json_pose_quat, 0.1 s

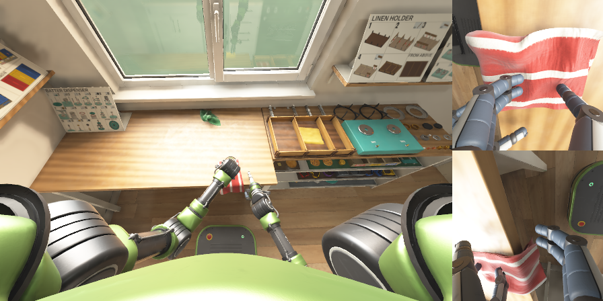R 375 -132 769, 34 15 -93, -94 6 -33, 101, tips 0 -97 132, 12 21 147, -12 21 147. L 465 -34 800, 0 -7 -100, 100 0 0, 54, tips 0 57 146, 12 -15 146, -12 -15 147. Base. Head 0 58. Camera 99 -1 1651, 53 0 -85, 0 -100 0
{"right": {"position": [0.375, -0.132, 0.769], "rotation": [0.178, -0.684, 0.705, -0.065], "gripper": 0.101, "thumb": [0.000, -0.097, 0.132], "index": [0.012, 0.021, 0.147], "middle": [-0.012, 0.021, 0.147]}, "left": {"position": [0.465, -0.034, 0.800], "rotation": [0.025, 0.708, 0.706, -0.024], "gripper": 0.054, "thumb": [0.000, 0.057, 0.146], "index": [0.012, -0.015, 0.146], "middle": [-0.012, -0.015, 0.147]}, "base": [0.000, 0.000, 0.000], "head": [-0.001, 1.013]}

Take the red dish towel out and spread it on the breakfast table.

{"right": {"index": [0.012, 0.022, 0.147]}, "left": {"position": [0.474, -0.033, 0.798], "rotation": [0.026, 0.708, 0.705, -0.024], "gripper": 0.055, "thumb": [0.000, 0.057, 0.145], "index": [0.012, -0.014, 0.146]}}
